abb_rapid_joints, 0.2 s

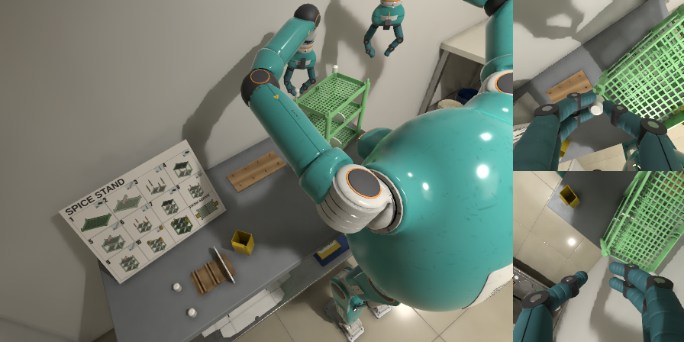R joints 100 78 -64 101 111 -105 7, 420 -276 376, 1 0 -100, 73 68 1, 28, tips 0 -23 145, 12 22 146, -12 22 147. L joints 108 27 -72 68 -85 100 -58, 509 -5 306, 8 9 -99, -53 -84 -12, 7, tips 0 12 143, 12 -11 145, -12 -12 145. Torso joints 486. Base. Camera -174 498 883, 60 -26 -76, -52 -85 -12
T_ROB_R: MoveAbsJ [100.5,77.6,-64.3,101.4,110.5,-104.8,7.1], vmax, fine, tool0;
T_ROB_R: g_MoveTo 28.0;
T_ROB_R: Set_thumb [0.0,-23.2,145.1];
T_ROB_R: Set_index [11.5,22.2,146.2];
T_ROB_R: Set_middle [-11.5,21.8,146.6];
T_ROB_L: MoveAbsJ [107.9,26.8,-72.0,68.1,-85.4,99.9,-58.4], vmax, fine, tool0;
T_ROB_L: g_MoveTo 6.7;
T_ROB_L: Set_thumb [0.0,12.3,143.4];
T_ROB_L: Set_index [11.5,-11.0,145.2];
T_ROB_L: Set_middle [-11.5,-12.1,145.5];
Set_torso [486.3];
Set_base [0.0,0.0,0.0];

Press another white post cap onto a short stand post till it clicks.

T_ROB_R: g_MoveTo 27.9;
T_ROB_R: Set_thumb [0.0,-23.3,145.1];
T_ROB_R: Set_index [11.5,21.4,146.1];
T_ROB_R: Set_middle [-11.5,21.9,146.7];
T_ROB_L: MoveAbsJ [107.7,26.4,-72.2,67.3,-85.6,99.6,-58.9], vmax, fine, tool0;
T_ROB_L: g_MoveTo 0.0;
T_ROB_L: Set_thumb [0.0,-12.8,128.7];
T_ROB_L: Set_index [11.5,9.7,135.3];
T_ROB_L: Set_middle [-11.5,10.8,133.6];
Set_base [0.1,0.0,0.0];
